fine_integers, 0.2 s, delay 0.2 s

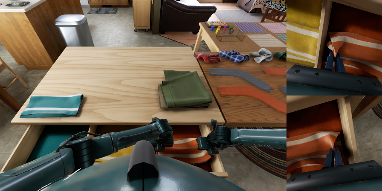R 373 -297 739, 17 0 -98, 0 -100 0, 5. L 375 -75 734, 3 1 -100, 0 -100 -1, 7. Base. Head 0 48. Camera 108 0 1422, 67 0 -74, 0 -100 0
37268,-29712,73880,31295,25,2743,464,37471,-7458,73395,-31344,-34,-535,727,0,0,0,7,8372

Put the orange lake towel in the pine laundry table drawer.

37257,-29641,72925,31267,27,2744,0,37532,-7432,72352,-31403,-26,-613,700,-2,-10,0,19,8365
